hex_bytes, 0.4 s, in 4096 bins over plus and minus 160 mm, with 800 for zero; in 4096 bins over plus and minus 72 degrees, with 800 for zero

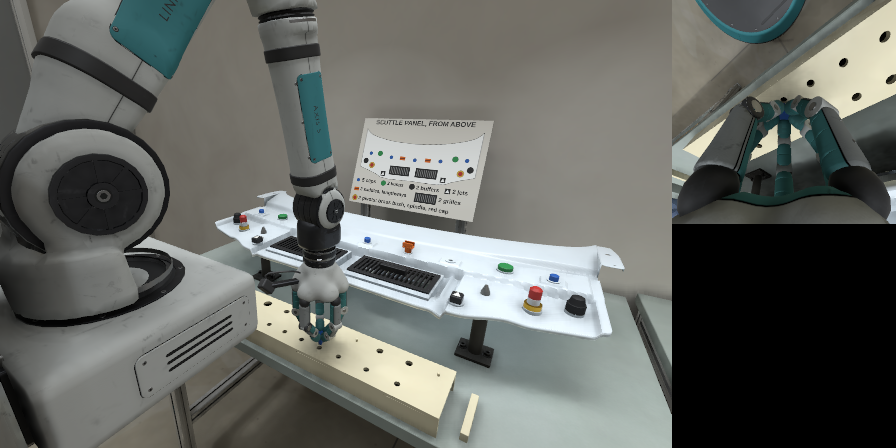R -27 402 527, 0 100 0, 54 0 84, 12, tips 0 -13 147, 13 -4 146, 8 12 147, -8 12 146, -13 -4 146. Base. Camera 485, 0 33 95, 100 -1 0

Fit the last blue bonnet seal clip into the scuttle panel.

6A69A74B5800800800FFF80080E7F37E68027E67E77E47E680F7E67F281B80D7E5800800800
